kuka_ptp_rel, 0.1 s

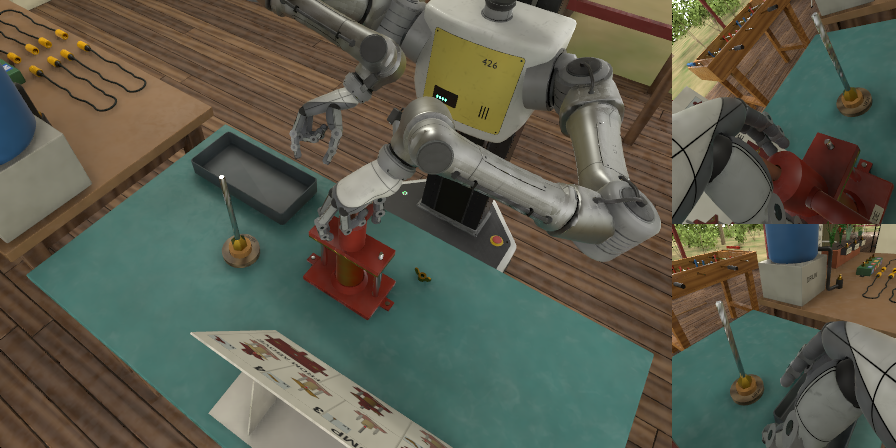R joints 109 58 -83 130 -110 106 -7, 532 -152 201, 58 21 -79, 34 -94 0, 27, tips 14 20 135, 16 81 135, 7 47 80, -11 43 71. L joints 83 44 -48 92 -107 81 -150, 634 18 205, 0 0 -100, -84 54 0, 77, tips 11 -5 134, 26 -98 135, 6 -98 135, -11 -43 71. Torso joints 529. Base. Camera 1078 298 878, -50 -36 -79, -59 81 1

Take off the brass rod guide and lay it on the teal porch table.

R: GRIP(27.8)
L: PTP_REL {A1 -0.05, A2 0.03, A3 0.04, A4 0.01, A5 0.15, A6 -0.05, A7 -0.26}
L: GRIP(65.8)
L: SET_thumb({thumb_x 0.5, thumb_y -1.7, thumb_z 0.0})
L: SET_index({index_x 0.0, index_y 1.9, index_z 0.0})
L: SET_middle({middle_x 0.0, middle_y 1.5, middle_z 0.0})
